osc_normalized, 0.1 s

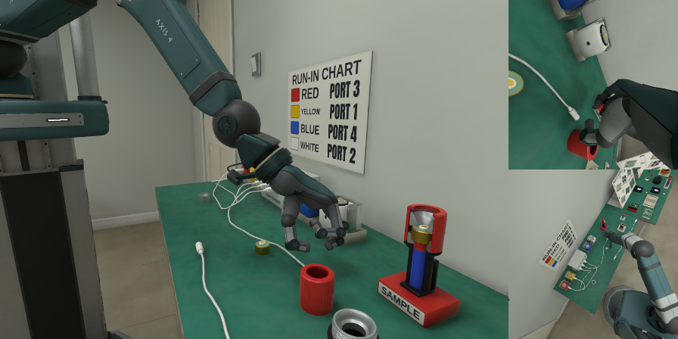R 600 436 846, 47 -17 -87, 25 97 -5, 14, tips 17 27 106, 17 67 107, 6 44 74. Base. Camera 885 155 1060, -84 50 -21, 51 86 -1

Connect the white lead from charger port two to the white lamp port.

[-0.001, -0.004, -0.065, 0.000, 0.000, 0.000, 0.70, 0.000, 0.000, 0.000, 0.000, 0.000, 0.000, 0.000, 0.000, 0.000, 0.000, 0.000, 0.000]
